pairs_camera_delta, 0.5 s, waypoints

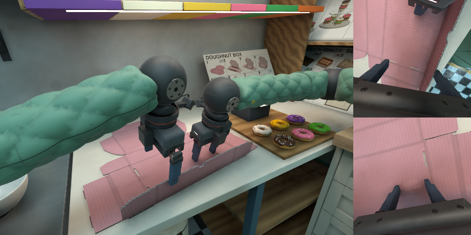R 85 111 575, -11 79 60, 83 -26 49, 60. L -40 107 447, -7 83 55, 55 49 -67, 110. Base. Camera 354, -4 -91 -40

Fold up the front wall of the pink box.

R: position x=+2 y=+16 z=+4 rotation rx=-0.8 ry=-0.1 rz=-0.8 grip=+1 | L: position x=-33 y=+20 z=-16 rotation rx=-2.4 ry=+1.1 rz=-1.1
